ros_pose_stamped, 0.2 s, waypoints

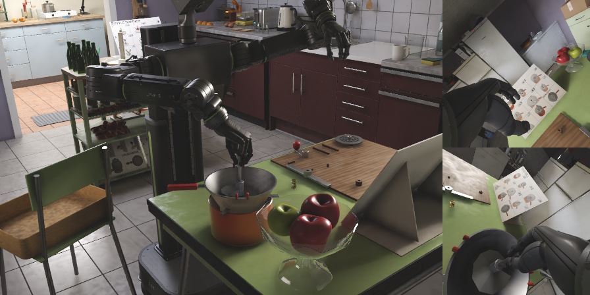R 620 -192 206, 0 0 -100, 71 71 0, 0, tips 13 32 104, 20 42 105, 5 45 105, -8 35 48, -18 34 43. L 522 257 399, 25 -5 -97, -95 17 -26, 42, tips 12 -12 104, 20 -66 105, 5 -67 105, -8 -34 55, -18 -33 50. Camera 1502 -818 671, -78 51 -37, 56 83 -4
right_pose: {position: {x: 0.6196, y: -0.1917, z: 0.2064}, orientation: {x: -0.383, y: -0.924, z: -0.001, w: 0.000}}
right_gripper: {position: 0.0000}
right_thumb: {thumb_x: 0.0131, thumb_y: 0.0317, thumb_z: 0.1045}
right_index: {index_x: 0.0203, index_y: 0.0425, index_z: 0.1055}
right_middle: {middle_x: 0.0050, middle_y: 0.0453, middle_z: 0.1052}
right_ring: {ring_x: -0.0081, ring_y: 0.0353, ring_z: 0.0475}
right_little: {little_x: -0.0184, little_y: 0.0343, little_z: 0.0434}
left_pose: {position: {x: 0.5224, y: 0.2573, z: 0.3994}, orientation: {x: -0.636, y: 0.761, z: -0.102, w: 0.082}}
left_gripper: {position: 0.0418}
left_thumb: {thumb_x: 0.0125, thumb_y: -0.0120, thumb_z: 0.1044}
left_index: {index_x: 0.0203, index_y: -0.0663, index_z: 0.1049}
left_middle: {middle_x: 0.0054, middle_y: -0.0665, middle_z: 0.1051}
left_ring: {ring_x: -0.0084, ring_y: -0.0338, ring_z: 0.0551}
left_little: {little_x: -0.0182, little_y: -0.0326, little_z: 0.0501}

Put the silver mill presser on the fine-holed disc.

right_pose: {position: {x: 0.6208, y: -0.1898, z: 0.2043}, orientation: {x: -0.383, y: -0.924, z: -0.001, w: 0.000}}
right_thumb: {thumb_x: 0.0125, thumb_y: 0.0393, thumb_z: 0.1022}
right_index: {index_x: 0.0193, index_y: 0.0393, index_z: 0.1043}
right_middle: {middle_x: 0.0053, middle_y: 0.0404, middle_z: 0.1034}
right_ring: {ring_x: -0.0082, ring_y: 0.0345, ring_z: 0.0481}
right_little: {little_x: -0.0182, little_y: 0.0343, little_z: 0.0433}
left_pose: {position: {x: 0.5223, y: 0.2572, z: 0.3995}, orientation: {x: -0.636, y: 0.761, z: -0.102, w: 0.081}}
left_gripper: {position: 0.0419}
left_middle: {middle_x: 0.0054, middle_y: -0.0664, middle_z: 0.1051}
left_ring: {ring_x: -0.0083, ring_y: -0.0336, ring_z: 0.0544}
left_little: {little_x: -0.0180, little_y: -0.0326, little_z: 0.0501}
